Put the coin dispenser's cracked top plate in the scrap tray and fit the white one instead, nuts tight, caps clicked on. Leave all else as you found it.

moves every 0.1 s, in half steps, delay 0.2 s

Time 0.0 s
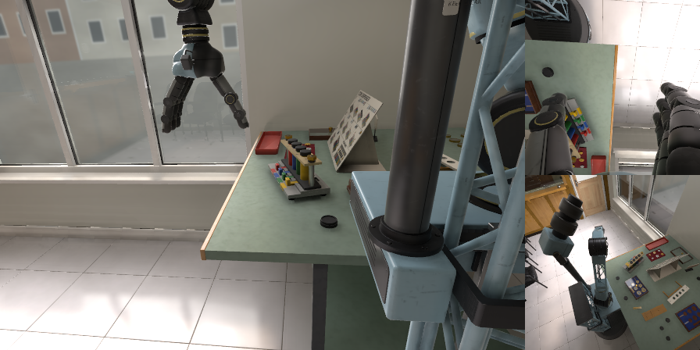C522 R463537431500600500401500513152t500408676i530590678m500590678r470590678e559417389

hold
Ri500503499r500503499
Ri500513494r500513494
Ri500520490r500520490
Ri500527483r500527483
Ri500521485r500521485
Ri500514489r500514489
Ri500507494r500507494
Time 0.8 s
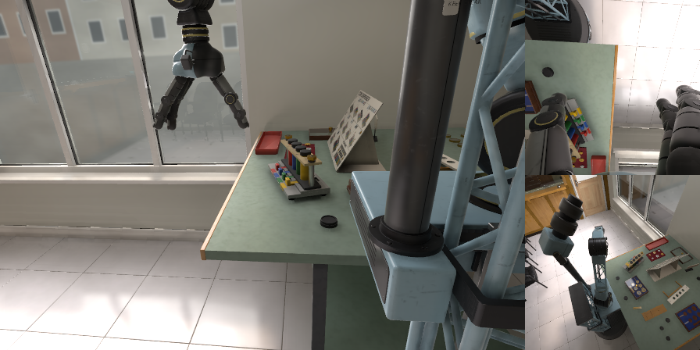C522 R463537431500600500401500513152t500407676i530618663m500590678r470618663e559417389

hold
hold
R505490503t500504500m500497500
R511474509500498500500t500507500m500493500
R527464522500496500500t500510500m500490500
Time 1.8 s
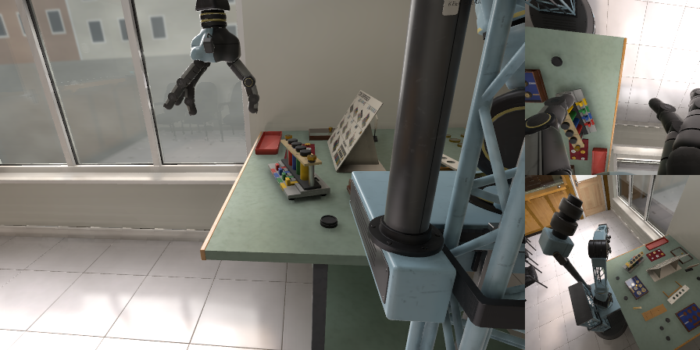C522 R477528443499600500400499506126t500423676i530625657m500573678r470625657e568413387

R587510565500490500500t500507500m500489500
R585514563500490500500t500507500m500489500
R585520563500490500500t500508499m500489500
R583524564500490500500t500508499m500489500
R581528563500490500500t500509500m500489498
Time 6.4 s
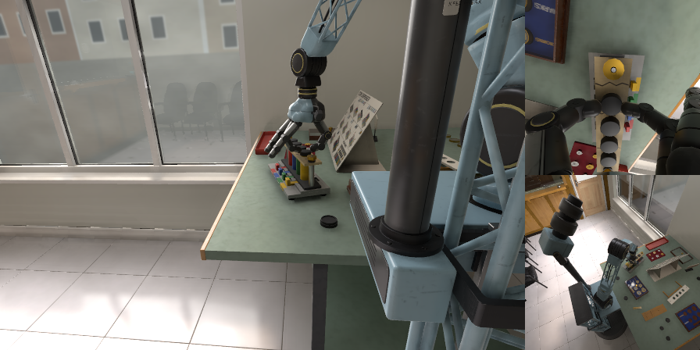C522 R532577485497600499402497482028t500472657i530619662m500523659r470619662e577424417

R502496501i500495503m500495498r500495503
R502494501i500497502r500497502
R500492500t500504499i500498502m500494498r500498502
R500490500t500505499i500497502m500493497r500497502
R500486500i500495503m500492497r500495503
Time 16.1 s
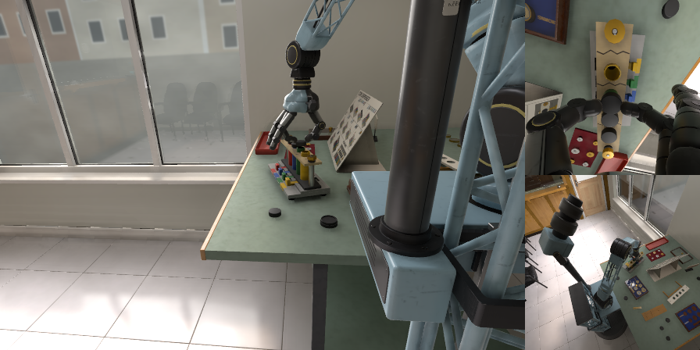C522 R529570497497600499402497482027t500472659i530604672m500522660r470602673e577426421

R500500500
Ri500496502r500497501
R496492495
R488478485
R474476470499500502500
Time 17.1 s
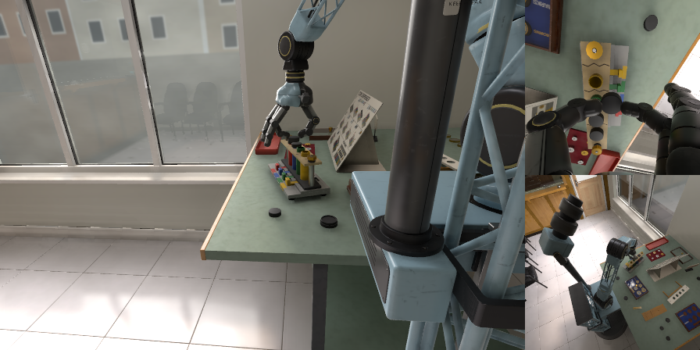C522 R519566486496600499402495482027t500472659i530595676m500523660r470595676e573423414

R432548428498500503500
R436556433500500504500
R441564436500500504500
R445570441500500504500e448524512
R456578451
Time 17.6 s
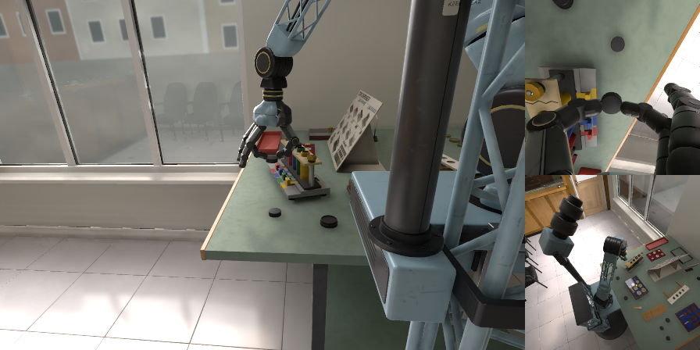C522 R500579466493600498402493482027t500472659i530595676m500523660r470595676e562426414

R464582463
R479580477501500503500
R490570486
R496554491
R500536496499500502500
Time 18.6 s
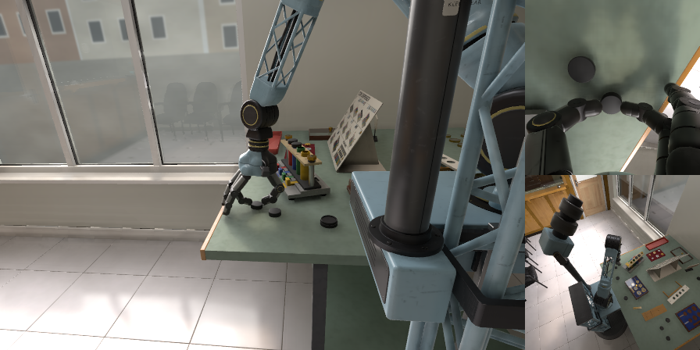C522 R490607455490600497402490482027t500472659i530595676m500523660r470595676e547439424

R500500500500498500500t500504498m500493497
Rt500501500m500499500
R502500501500496500500t500499500m500501500
hold
R501500498500498500500t500498500m500502500
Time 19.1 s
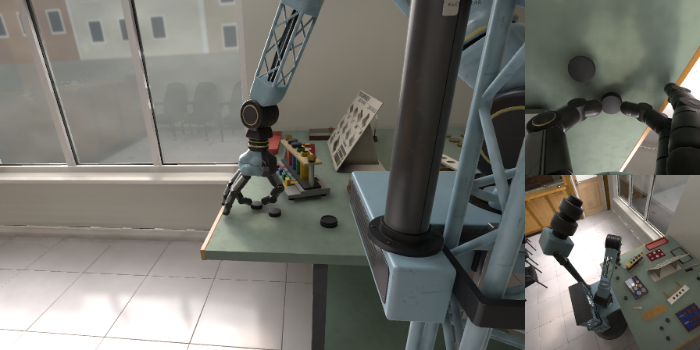C522 R490607455490600497402490481027t500472659i530595676m500523660r470595676e547439424

R499498497500496500500t500498500i500502499m500502500r500502499
R500480500t500495500i500507497m500506500r500507497
R502458504t500494500i500516491m500507500r500518490
R506438506t500496500i500517490r500520488
R510426514i500516489r500519487
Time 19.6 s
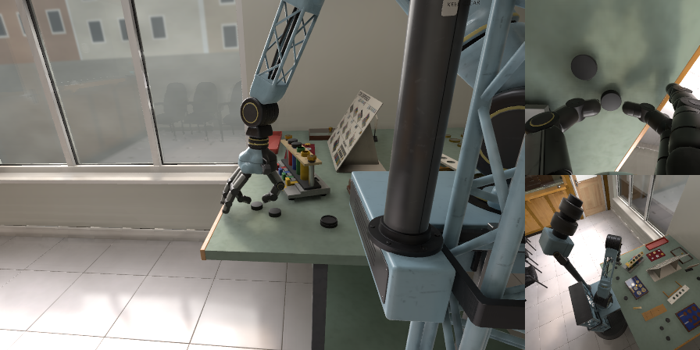C522 R490601455490599497403490478039t500467658i530606671m500529660r470607670e549437423

R518416531501502498500i500513490r500513491
R527410543i500510492r500508494
R538416555499502497500i500507495r500504497e546468477
R548426563t500501500i500504497e540476482
R550434570499500497500r500502498e538484493
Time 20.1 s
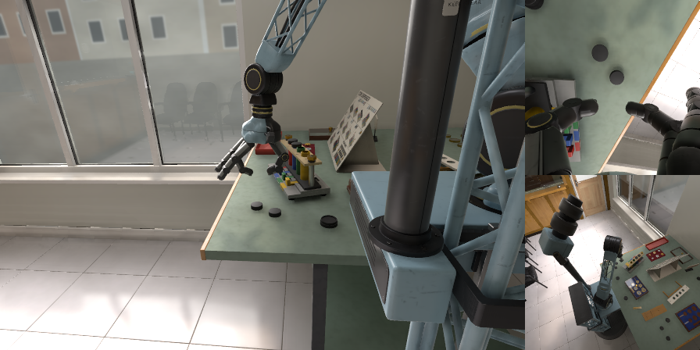C522 R496581464491600498403491479042t500465658i530623658m500531660r470623658e562426415

R553440576500502496500r500501499e537492502
R557448581i500503497r500501499e531498508
R557456581500502496500r500502498
R558466584500502496500
R559476587500502496500
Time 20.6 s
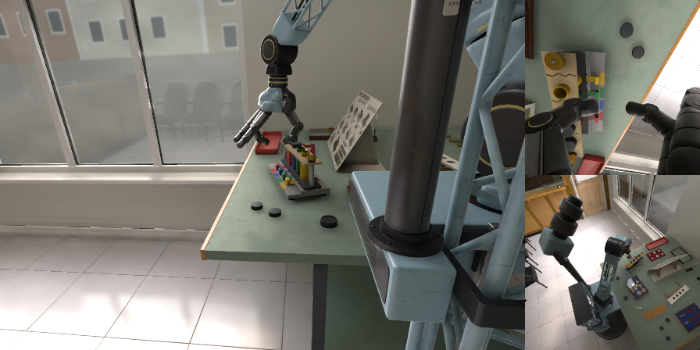C522 R511565485494600498402493480041t500466658i530622660m500531660r470623658e572424415

R559488587500502496500
R554496579
R543514563501502498500
R532530544
R517534522501500498500
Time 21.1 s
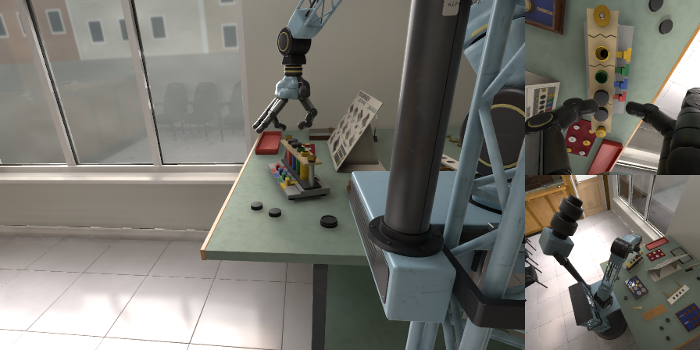C522 R526564508496600498402496482041t500466658i530622659m500531660r470623659e576429425

R506528506
R501516498
hold
hold
hold
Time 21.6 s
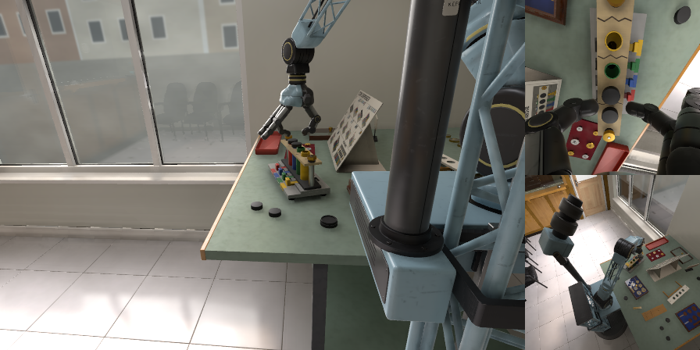C522 R527569510497600498402497482041t500466658i530622659m500531660r470623659e576432429

R500510500
R501522498
R501530498
R500530500
R500524500
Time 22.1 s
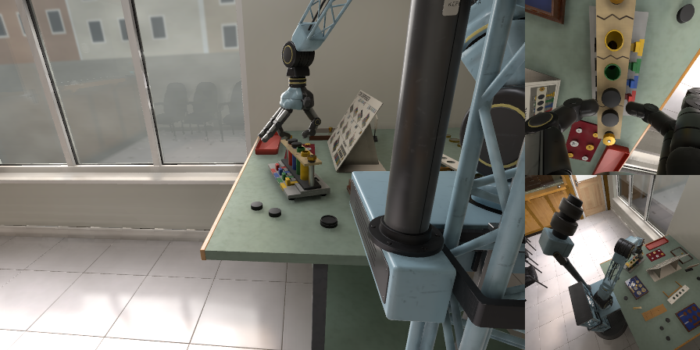C522 R527574510497600498402497482041t500466658i530622659m500531660r470623659e575433430

R500516500
hold
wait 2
R502502501t500505500i500503498m500496500r500502498
R502504501t500506500m500495500
Rm500495500
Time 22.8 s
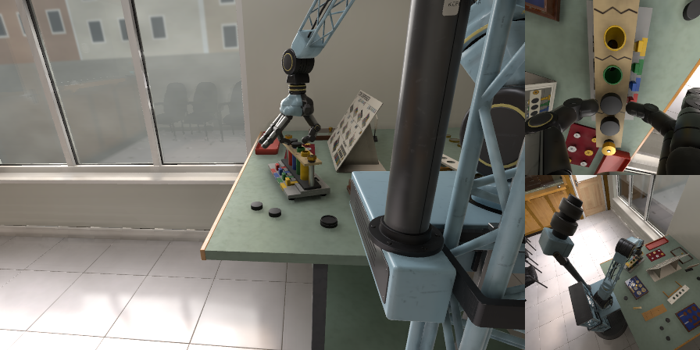C522 R527576510497600499402497482041t500466658i530622659m500531660r470623659e574435432

Rt500504500m500495500
Rt500498500m500495500
Rt500499499m500498499
Rt500502498i500496503m500495497r500501499
Ri500494505m500496498r500498501
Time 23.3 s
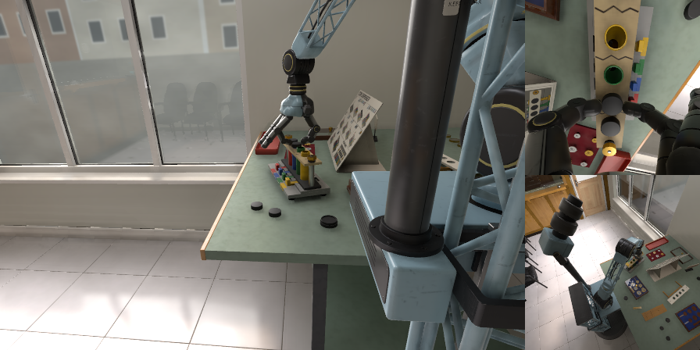C522 R527577510497600499402497482031t500470659i530624657m500525661r470622659e574435432

Rt500504499i500494505m500496499r500498502
Ri500495504r500499501
R501500503i500494504m500496499r500501499
R499498502t500503499i500495504
R500498500i500496503
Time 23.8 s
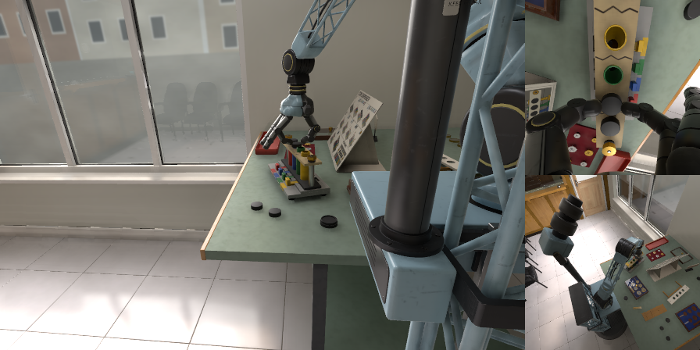C522 R527577510497600499402497482028t500472658i530617663m500523660r470618663e574435432

R500496500r500498502
Rt500504499m500495499r500496503
R500494500
R500492500m500494498r500499500
R500488500t500504498r500499500
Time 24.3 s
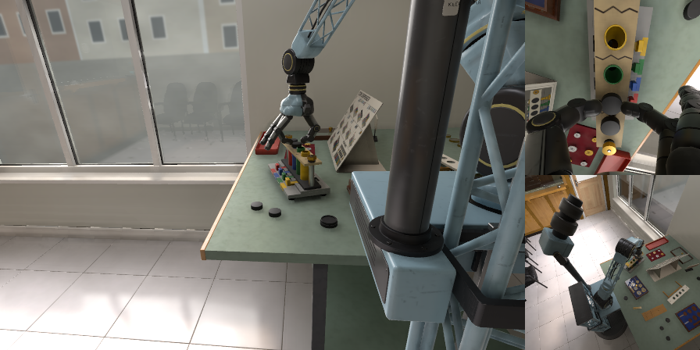C522 R527576510497600499402497482027t500472658i530613666m500523661r470615665e575434432

R500480500t500505498m500493497r500498501
R501478498
R501476498
R501474498i500498501m500493497r500498502
R501482498t500506498i500497502m500492496r500496502
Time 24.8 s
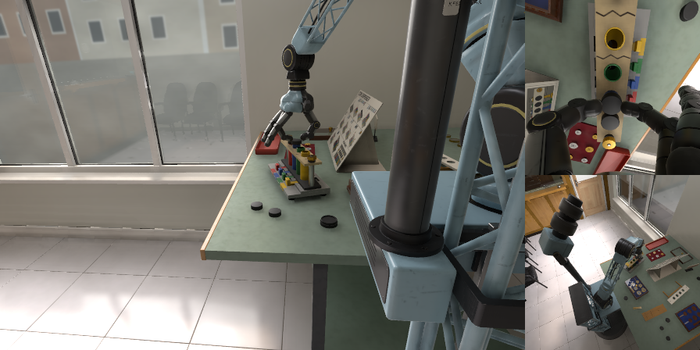C522 R527572510497600499402497482027t500472658i530613666m500523661r470613666e575432430

Rt500506497i500495503m500491495r500495503
Rt500507497i500495504m500490495r500495503
Ri500494504m500489495r500495503
R499496497i500494503r500495503
R493486493t500508496i500495502m500488494r500494503
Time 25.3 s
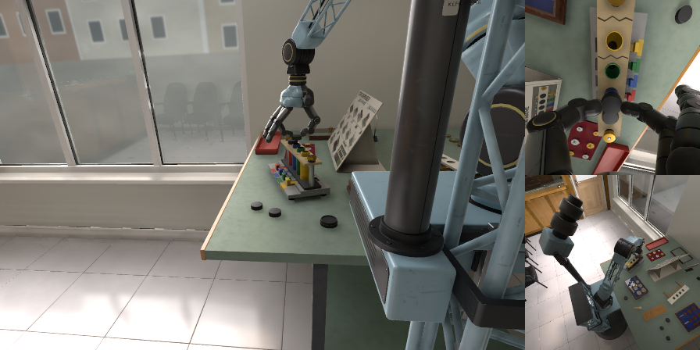C522 R527569510497600499402497482027t500472659i530607670m500523661r470607670e576432429

R482476484t500509496i500495503m500487494r500494503
R465480466i500495503r500494503
R448496451501500503500
R436512440i500496502r500496502
R430524432500500504500
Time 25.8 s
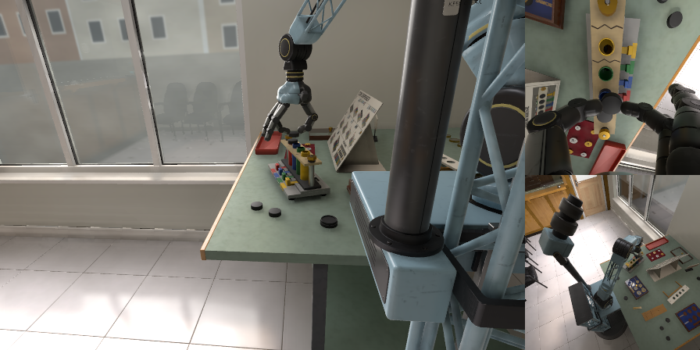C522 R522566504497600499402496482027t500472659i530599674m500523661r470599674e574429424

R430534432
R433540434498500503500
R434550437498500503500
R438560442500500504500i500498500r500499501e456516503
R443570445500500504500
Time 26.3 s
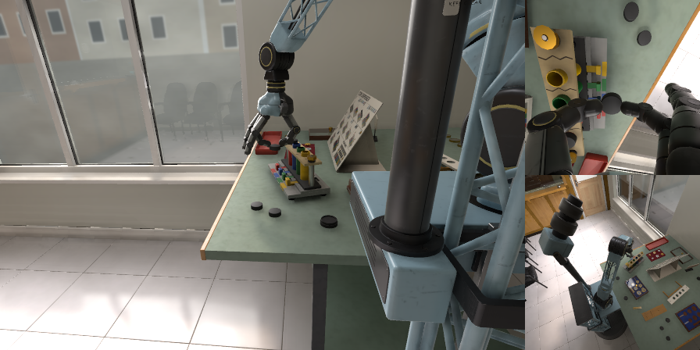C522 R503574486494600498402493482027t500472659i530596676m500523661r470596676e565430422

R447576450
R458578457501500503500
R469578466501500503500
R481572481
R491562492
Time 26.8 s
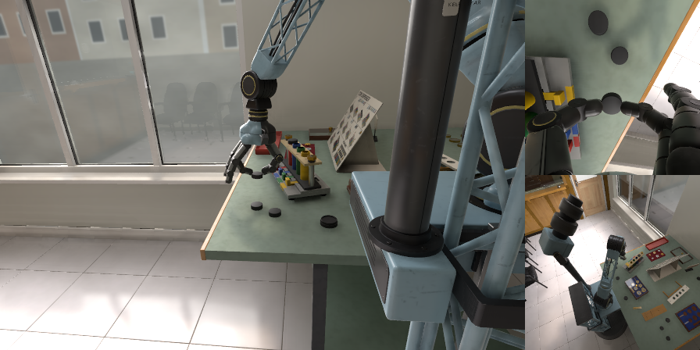C522 R489594473492600498402491482027t500472659i530594676m500523661r470595676e552438426

R497544498
R499528497
R501514498
hold
hold
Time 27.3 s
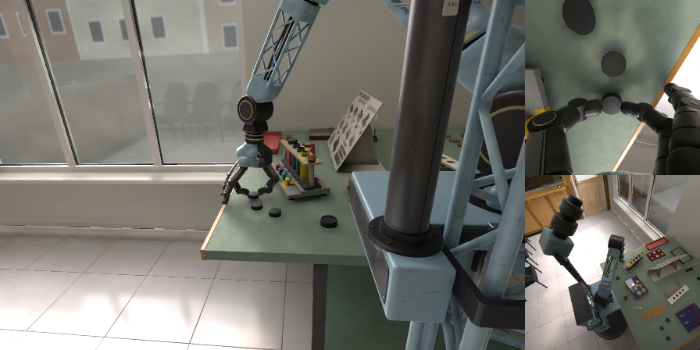C522 R487608471491600498402491482027t500472659i530594676m500523661r470595676e547444431

hold
R500500500t500504498m500493497
R500500500500498500500t500500499m500499500
R500500500500496500500t500499500m500501500
R500500500500496500500t500499500
R500500500500496500500t500498500m500502500
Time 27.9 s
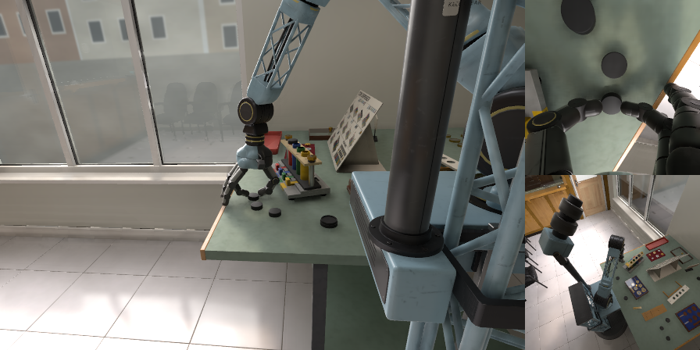C522 R487608471491600498402491481027t500472658i530594676m500523661r470595676e547444431

R500496500i500502499m500502500r500502499
R500480500t500495500i500512494m500506500r500512493
R502460501t500494500i500516491m500507500r500517491
R504440505t500496499i500521488m500506499r500517490
R511426512r500516489
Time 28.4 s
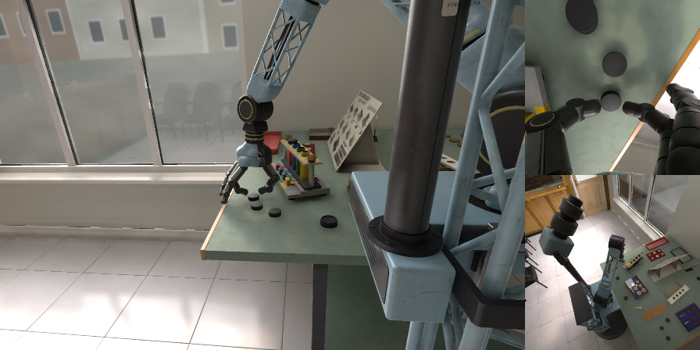C522 R487603471491600498403491479037t500468658i530604671m500529661r470605671e549442429

R522416526i500511492r500512491
R532412539i500507494r500509492e542462475
R538418552499500497500i500506495e539470480
R540426561r500503497
R547436568499502497500
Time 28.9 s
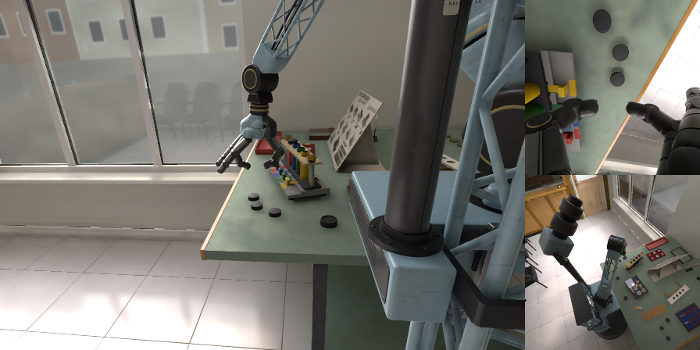C522 R494579481492600498403492479042t500466657i530624657m500532660r470620661e560432423

R554442572499504497500r500505496
R557450574500502496500r500505496
R557458579
R560466578500502496500r500501499
R564472578r500501499
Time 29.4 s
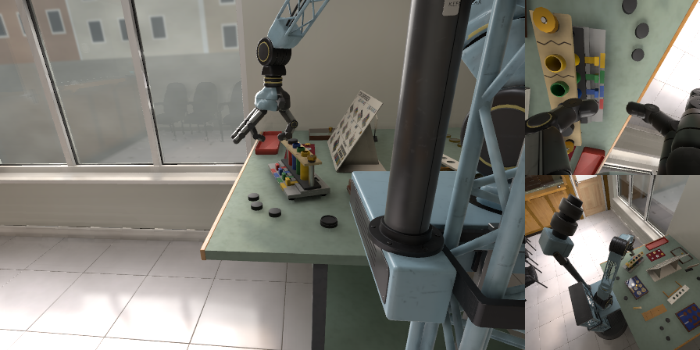C522 R507566499494600499402494480042t500466657i530625657m500532660r470624658e569430424

R562482577502502497500
R559494575502502497500r500502498
R546514562
R533530545501502498500
R517534522
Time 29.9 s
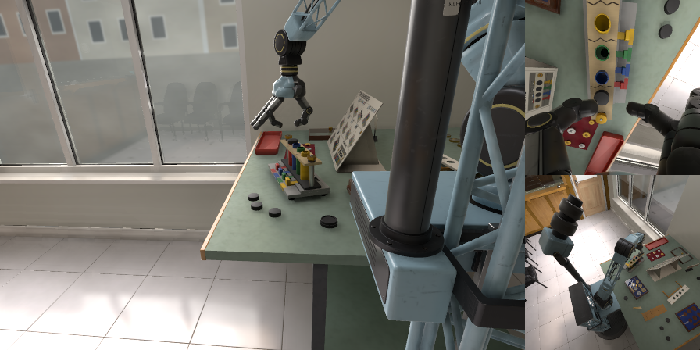C522 R524564520496600499402496482042t500466657i530625657m500532660r470623659e575435433

R504528505501500498500r500503497
R500516500
hold
hold
hold
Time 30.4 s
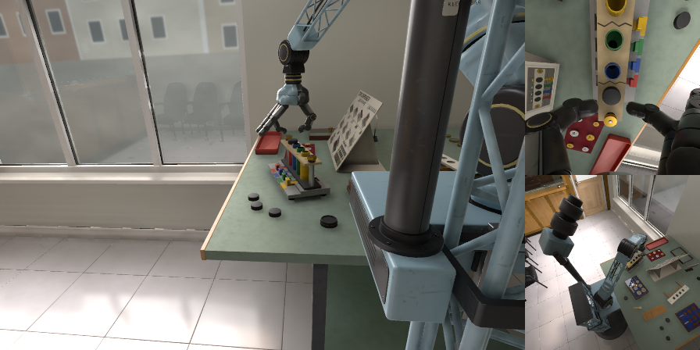C522 R525569522497600499402497482042t500466657i530625657m500532660r470622659e574438436

R501510498
R501524498
R500530500
R499528502
R500522500
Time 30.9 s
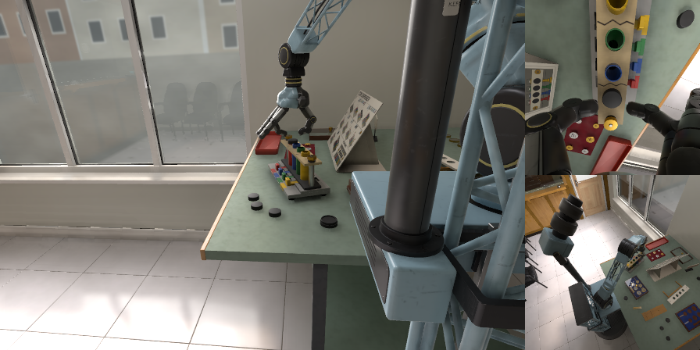C522 R525573522497600499402497482042t500466657i530625657m500532660r470622659e574440438

R500516500
R500508500
hold
hold
Rt500503500m500498500r500502498
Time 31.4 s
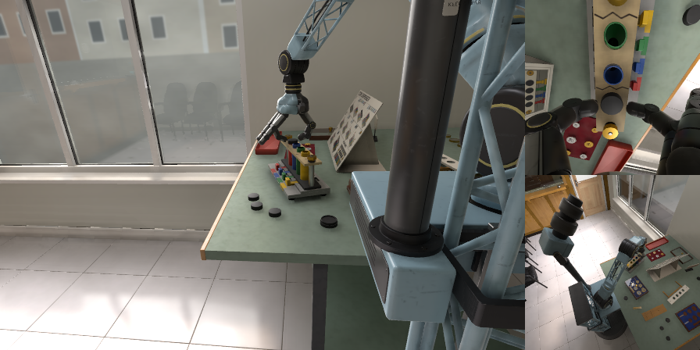C522 R525577522497600499402497482042t500466657i530625657m500532660r470622659e573441440

Rt500506500m500495500
hold
Rm500495500
Rt500503500m500495500
Rm500495500
Rt500498500m500499500
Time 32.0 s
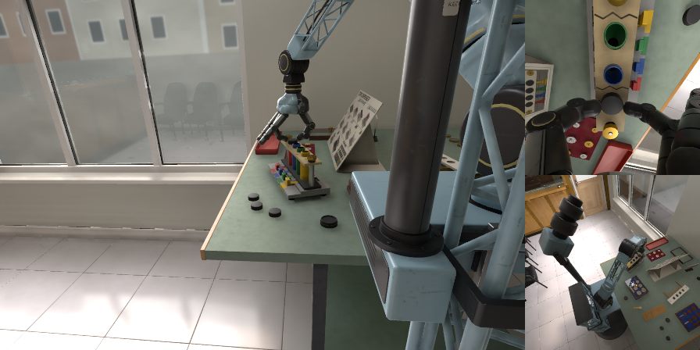C522 R525577522497600499402497482031t500471657i530625657m500526660r470621660e573441439

Rt500501499i500499501m500496498r500502498
Ri500497503r500499500
Rt500503499i500495504m500495498r500499501
R501498498i500495504m500496499r500499501
Ri500496503
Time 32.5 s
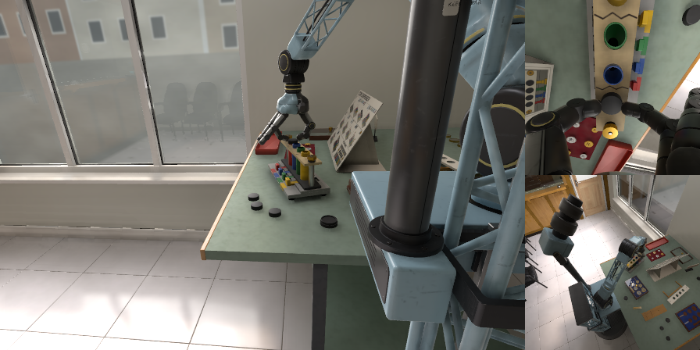C522 R525577522497600499402497482028t500471657i530622660m500523659r470618663e573441439

R500496500t500503499i500495504m500496499
R500496500i500494504r500499500
R500494500t500504499m500495498
R500490500i500497502
R500486500r500495503
